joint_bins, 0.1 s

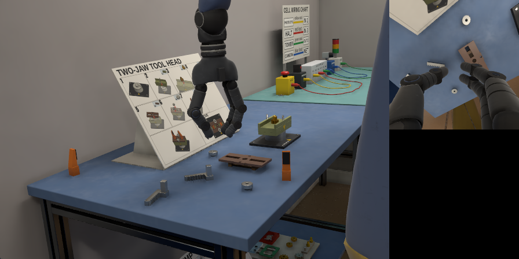R joints 124 16 -123 113 -58 22 -73, 672 7 973, 0 -1 -100, -23 -97 1, 26, tips 0 -25 176, 15 23 178, -15 23 178. Torso joints 633. Camera -172 577 1233, 83 -50 -25, -53 -85 -7

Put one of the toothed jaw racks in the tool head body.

128 125 127 128 130 128 116 43 128 128 128 128 128 128 128 128 128 128
